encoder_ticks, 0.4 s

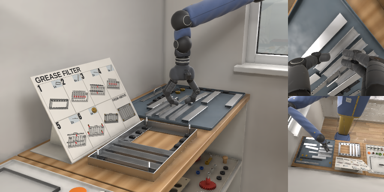R joints 89 46 -108 109 -73 -8 108, 689 -265 53, 0 0 -100, 72 70 0, 30, tips 0 -27 159, 15 26 160, -15 25 160. Torso joints 843. Base. Camera 56 973 488, 54 -80 -28, -83 -56 -1
3056,2571,820,3290,1222,1961,3279,30,0,-27,159,15,26,160,-15,25,160,843,0,0,2048

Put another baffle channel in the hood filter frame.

3060,2567,812,3294,1228,1959,3675,30,0,-27,159,15,25,160,-15,25,160,844,0,0,2048
